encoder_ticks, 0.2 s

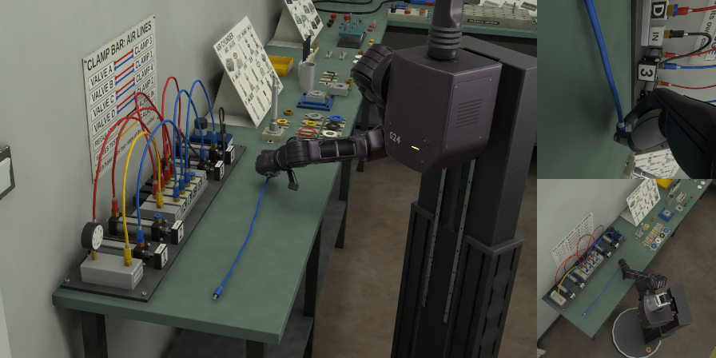R joints -42 14 36 118 -23 -70 17, 102 -522 29, -54 -51 -67, 71 -71 -2, 0, tips 14 31 104, 13 51 106, 6 37 55, -8 34 50, -18 33 45. Torso joints 771. Base. Camera 1131 990 924, -50 -74 -45, -84 55 3
1569,2211,2452,3392,1785,1251,2244,0,14,31,104,13,51,106,6,37,55,-8,34,50,-18,33,45,771,0,0,2048

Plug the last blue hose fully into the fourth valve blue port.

1570,2211,2452,3391,1785,1251,2244,0,15,51,97,17,31,97,6,37,54,-8,35,48,-18,34,43,771,0,0,2048
